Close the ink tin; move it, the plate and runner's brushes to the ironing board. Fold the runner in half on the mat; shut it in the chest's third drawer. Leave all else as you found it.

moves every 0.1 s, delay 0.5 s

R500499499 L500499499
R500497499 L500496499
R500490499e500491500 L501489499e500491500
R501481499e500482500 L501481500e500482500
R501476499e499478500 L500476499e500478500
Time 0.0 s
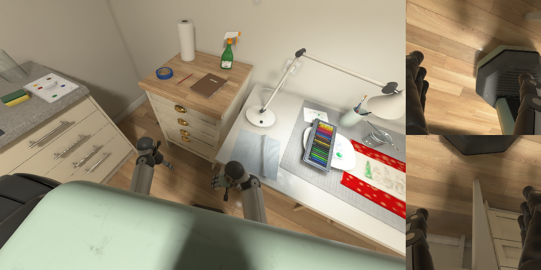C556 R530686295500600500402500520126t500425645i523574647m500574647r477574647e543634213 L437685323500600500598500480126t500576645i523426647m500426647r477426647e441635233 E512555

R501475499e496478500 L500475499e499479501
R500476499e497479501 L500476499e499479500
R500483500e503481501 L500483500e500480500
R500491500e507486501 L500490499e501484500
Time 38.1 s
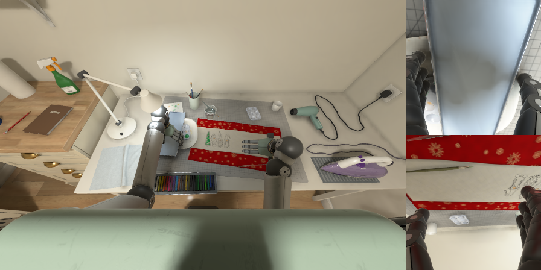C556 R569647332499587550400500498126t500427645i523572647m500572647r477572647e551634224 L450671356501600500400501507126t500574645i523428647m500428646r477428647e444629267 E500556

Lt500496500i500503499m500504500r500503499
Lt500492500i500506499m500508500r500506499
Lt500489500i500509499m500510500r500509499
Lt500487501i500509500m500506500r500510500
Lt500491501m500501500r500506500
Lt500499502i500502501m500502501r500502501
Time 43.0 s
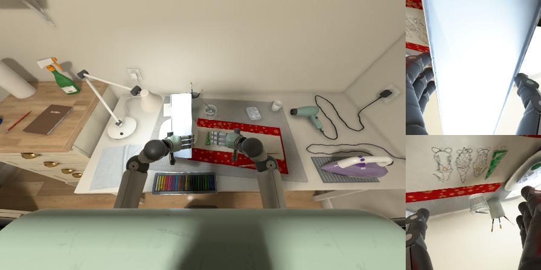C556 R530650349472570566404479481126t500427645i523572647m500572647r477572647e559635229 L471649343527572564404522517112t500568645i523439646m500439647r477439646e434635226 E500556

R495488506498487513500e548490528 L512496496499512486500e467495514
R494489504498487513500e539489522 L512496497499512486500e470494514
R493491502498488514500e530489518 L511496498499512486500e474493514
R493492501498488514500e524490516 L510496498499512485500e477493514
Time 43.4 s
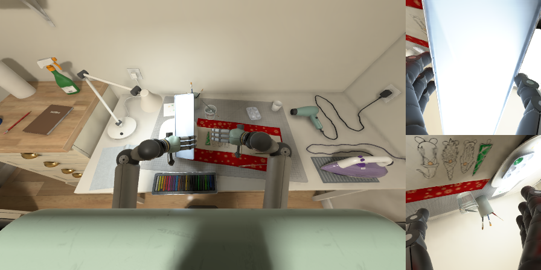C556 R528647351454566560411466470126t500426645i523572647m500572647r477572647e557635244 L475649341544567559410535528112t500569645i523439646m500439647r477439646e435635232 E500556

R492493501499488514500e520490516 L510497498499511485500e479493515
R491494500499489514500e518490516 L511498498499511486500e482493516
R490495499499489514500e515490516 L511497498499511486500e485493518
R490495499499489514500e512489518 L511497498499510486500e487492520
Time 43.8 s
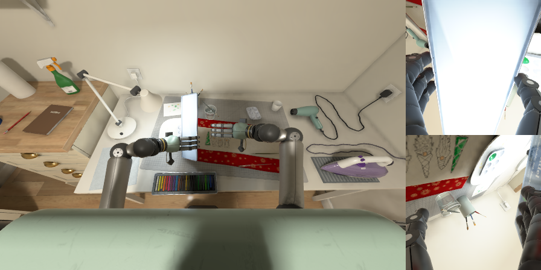C556 R526641354433557547426448457126t500426645i523572647m500572647r477572647e576632255 L481647340567557548425552541112t500569645i523439647m500439647r477439646e422633238 E500556

R489495498498489515500e510488520 L511497499499511485500e489492523
R488495497498489515500e508488522 L511498499499511485500e492491526
R488495498499489514500e505487524 L512498499498511486500e495491527
R488495498499489514500e503485527 L512498498498511486500e497490530
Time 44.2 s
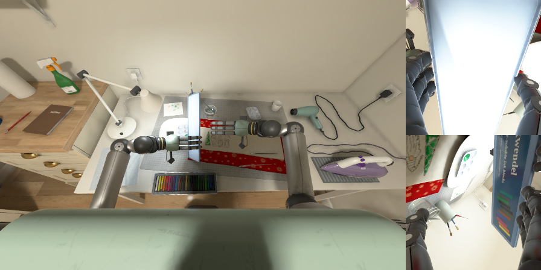C556 R522638354415542532447433448126t500426645i523572647m500572647r477572647e585627262 L486646339585541534447567551112t500569645i523439647m500439647r477439646e413630243 E500556

R488496497499489513500e500484529 L511498498499510487500e500490531
R490496497499491511500e499485526 L509498499499508489500e501491527
R494496498499494507500e500487520 L506497499499506492500e502493521
R497498498e501492511 L503498498e502496511
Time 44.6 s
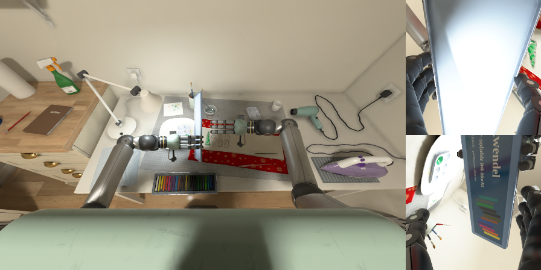C556 R517636353404522516472422443126t500426645i523572647m500572647r477572647e589623269 L492645338596522519471577557112t500569645i523439647m500439647r477439646e408627252 E500556

R499499498500500501500 Lt500485502r500508501
hold
hold
hold
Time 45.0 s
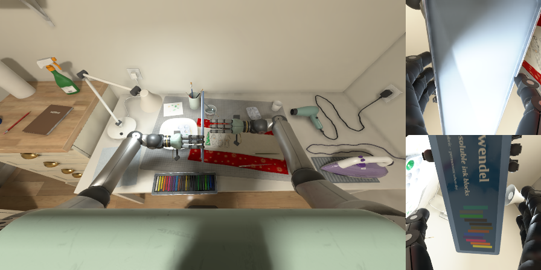C556 R512634352400503501497418442126t500426645i523572647m500572647r477572647e590616280 L497644337600503504496582557112t500569645i523439647m500439647r477439646e407623264 E500556

R499499500
R495498500
R491498501e498497506
R486498503e499495508
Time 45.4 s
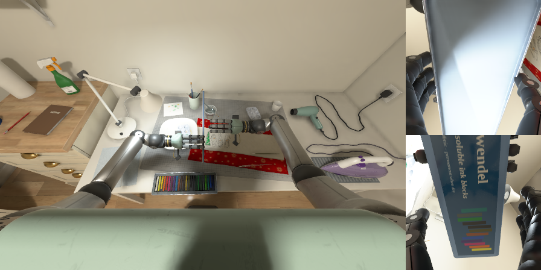C556 R511634352400500499500418443126t500426645i523572647m500572647r477572647e590615282 L497644337600500501499582557112t500569644i523439647m500439647r477439646e408622267 E500556

R483498505500500499500e498495509
R484498503e497497507
R488499500e498499503
R491499499e500499502
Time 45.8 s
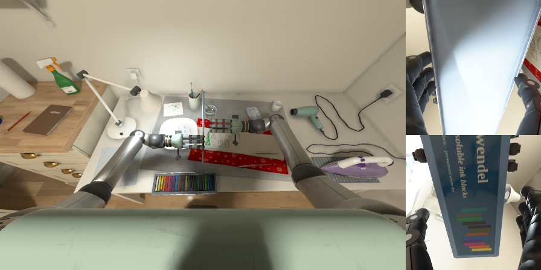C556 R510634352400500499500418443126t500426645i523572647m500572647r477572647e589615282 L497644337600500501499582557112t500569644i523439647m500439647r477439646e408622266 E500556

R494499498e501499502 L500499499
hold
R499499499
hold
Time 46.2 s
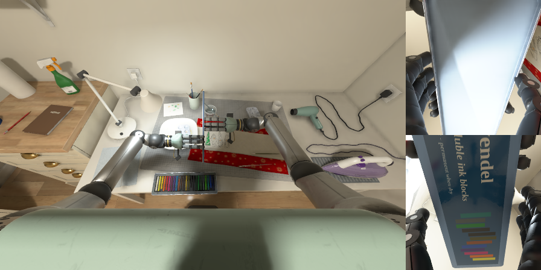C556 R504634354400501499500418443126t500426645i523572647m500572647r477572647e589614284 L497644337600500501499582557112t500569644i523439647m500439647r477439646e408622266 E500556

hold
Rt500502500i500499500m500499500r500499500
Rt500505500i500496500m500496500r500496500
Rt500508500i500493500m500493500r500493500
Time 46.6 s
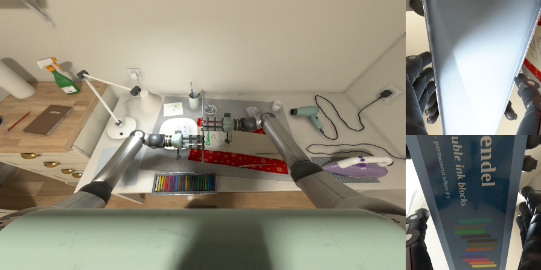C556 R501633354400501499500418443126t500426645i523572647m500572647r477572647e589614284 L497644337600500501499582557112t500569644i523439647m500439647r477439646e408622267 E500556

Rt500510499i500491499m500491499r500491499
Rt500509500i500494500m500494500r500494500
Rt500501501i500502500m500502500r500502500
Rt500507504i500499502m500500502r500500502
Rt500512504i500496502m500496502r500496502
hold
Rt500513502i500492501m500492501r500493501
hold
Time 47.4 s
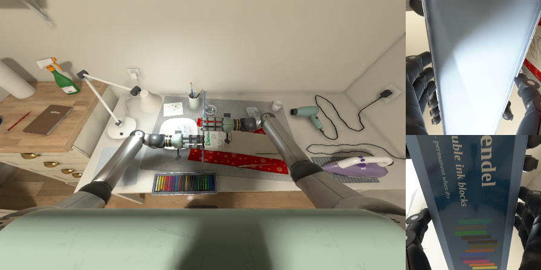C556 R501633354400501499500418443113t500433644i523564646m500564646r477564646e589614284 L497644337600500501499582557112t500569644i523439646m500439647r477439646e408622267 E500556

Rm500493501r500493501
Rm500494501r500494501
Ri500494501
hold
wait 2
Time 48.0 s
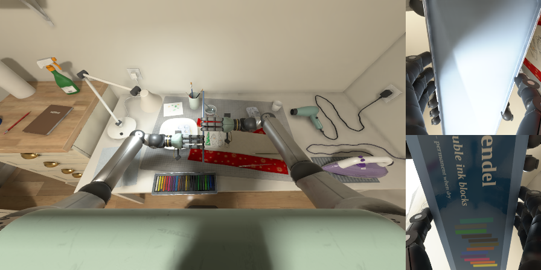C556 R501633354400501499500418443112t500434646i523565647m500564647r477564647e589614284 L497644337600500501499582557112t500569644i523439647m500439647r477439646e408622266 E500556

hold
R500499498
hold
hold
Lt500492502i500504501m500504501r500504501
Lt500499500i500500501m500500501r500500501
Lt500501500i500499500m500499500r500499500
hold
Lt500501500i500499500m500499500r500499500
R500498498 Lt500501500
Lt500505500i500495500m500495500r500495500
Lt500504501i500492500m500492500r500492500
R500499499
Lt500500501
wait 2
Lt500499500
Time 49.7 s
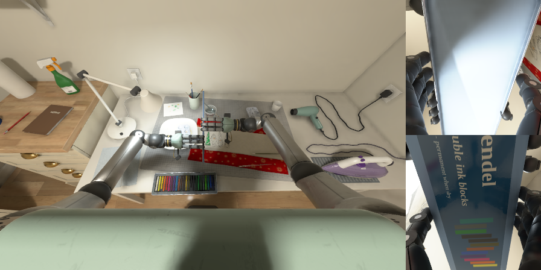C556 R501633354400501499500418443112t500434646i523565647m500565647r477564647e589614284 L497644337600500501499582557120t500572644i523435647m500435647r477435646e408622267 E500556

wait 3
L497499499
L490499499e489494503
L482499499e482490503
L475499499e478487503
L472499499500499500500e478487501
L472499500499498500500
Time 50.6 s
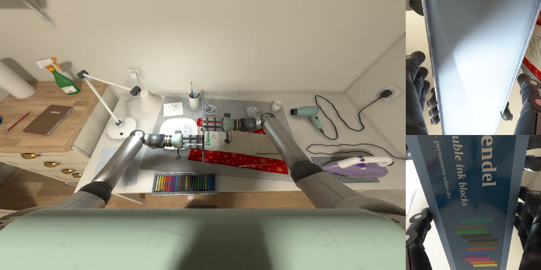C556 R501633354400501499500418443112t500434646i523565647m500565647r477564647e589614284 L497644337600500501499582557126t500573645i523428646m500428647r477428646e408622267 E500556

L478500500496494500500
L484500500493489501500
L487500499491486501500
L487500499491485501500
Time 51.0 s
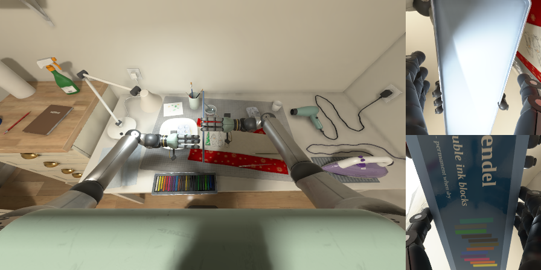C556 R501633354400501499500418443112t500434646i523565647m500565647r477564647e589614284 L490644337600500501499582557126t500573645i523428646m500428647r477428646e401619267 E500556

L488501500491485501500
L488501501490485501500
L489501501491485501500
L489501501491485501500
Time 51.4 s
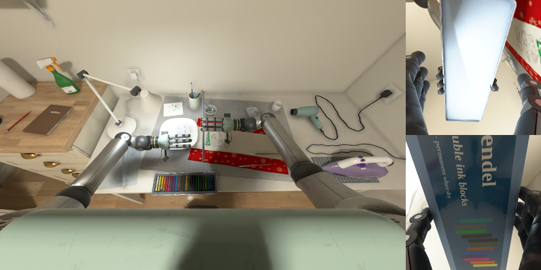C556 R501633354400501499500418443112t500434646i523565647m500565647r477564647e589614284 L480644338599501510494585552126t500574645i523428646m500428647r477428646e395618259 E500556

L489500500491485501500
L488500500490485502500
L489500501490485502500
L489501501491484501500
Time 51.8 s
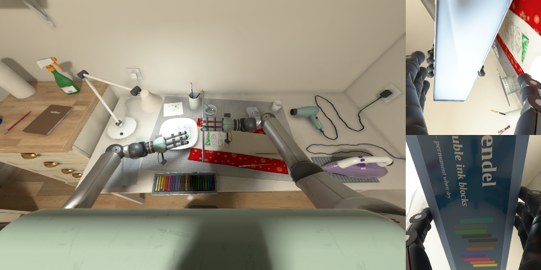C556 R501633354400501499500418443112t500434646i523565647m500565647r477564647e589614284 L475645339595506532482592536126t500574645i523428646m500428647r477428646e395622243 E500556

L489501501491485501500
L489501501491485501500
L489500502491484502500
Rt500512502i500493502m500493502 L490501501491485502500
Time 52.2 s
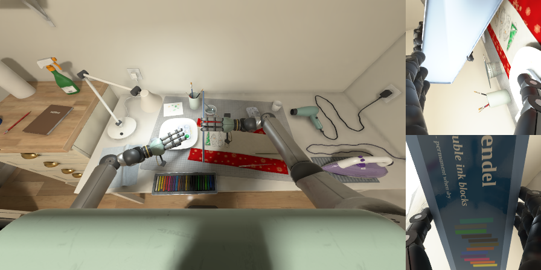C556 R501633354400501499500418443112t500434646i523565647m500565647r477564647e589614284 L469645340585514550474595517126t500574645i523428646m500428647r477428646e398624229 E500556

L489501501491485501500
L489501501490485501500
L489501502490485502500
L489501502491485502500
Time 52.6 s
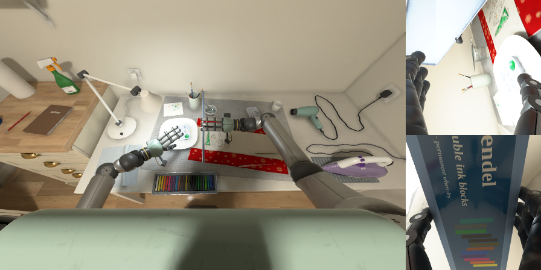C556 R501633354400501499500418443112t500434646i523565647m500565647r477564647e589614285 L464646341572524566471596497126t500574645i523428646m500428647r477428646e402625219 E500556

L490501502491485501500
L489501502490484501500
L489501502490484502500e522508501
L490502502491485502500
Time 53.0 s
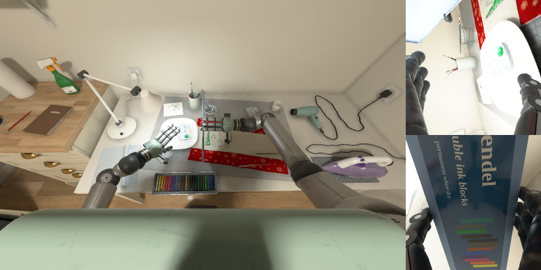C556 R501633354400501499500418443112t500434646i523565647m500564648r477564647e589614285 L459647342555535576473593477126t500574645i523428646m500428647r477428646e408626213 E500556

L490501503491485502500
L489501503491485502500
L488501503490485502500
L489501503490485502500
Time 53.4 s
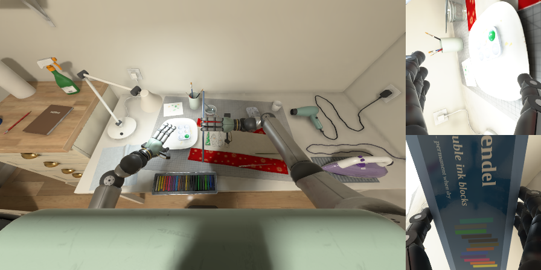C556 R501633354400501499500418443112t500434646i523565647m500564648r477564647e589614285 L453648344536548580479588457126t500574645i523428646m500428647r477428646e414628211 E500556

L490501502492486501500
L492501501494489501500
L494501500496493501500
L497500500498497501500
